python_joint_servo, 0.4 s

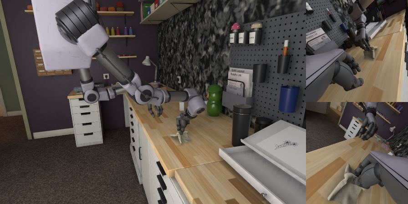R joints 35 -15 48 30 -81 -87, 530 -5 46, -5 9 -100, -2 100 9, 0, tips 15 37 125, 21 50 126, 5 50 125, -12 41 59, -27 39 53. L joints 2 14 99 58 -69 -48, 470 211 91, 7 -28 -96, -65 71 -26, 19, tips 15 -30 124, 22 -63 125, 5 -64 125, -11 -40 66, -27 -38 60. Torso joints 592. Base. Camera 12 -865 495, 37 89 -26, 92 -39 -4
right.servo_j([0.607, -0.253, 0.830, 0.531, -1.419, -1.511])
right.gripper.move(0.000)
right.move_thumb(0.015, 0.037, 0.125)
right.move_index(0.021, 0.050, 0.126)
right.move_middle(0.005, 0.050, 0.125)
right.move_ring(-0.012, 0.041, 0.059)
right.move_little(-0.027, 0.039, 0.053)
left.servo_j([0.031, 0.253, 1.731, 1.005, -1.209, -0.835])
left.gripper.move(0.019)
left.move_thumb(0.015, -0.030, 0.124)
left.move_index(0.022, -0.063, 0.125)
left.move_middle(0.005, -0.064, 0.125)
left.move_ring(-0.011, -0.040, 0.066)
left.move_little(-0.027, -0.038, 0.060)
torso.move(0.592)
base.move(0.000, 0.000, 0.000)

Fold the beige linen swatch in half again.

right.servo_j([0.587, -0.244, 0.880, 0.564, -1.444, -1.513])
right.move_thumb(0.016, 0.046, 0.123)
right.move_index(0.021, 0.044, 0.123)
right.move_middle(0.005, 0.047, 0.124)
right.move_ring(-0.011, 0.041, 0.059)
right.move_little(-0.027, 0.039, 0.054)
left.servo_j([0.011, 0.264, 1.756, 1.012, -1.207, -0.825])
left.move_thumb(0.015, -0.029, 0.125)
left.move_index(0.022, -0.064, 0.124)
left.move_middle(0.005, -0.064, 0.126)
left.move_little(-0.027, -0.037, 0.059)
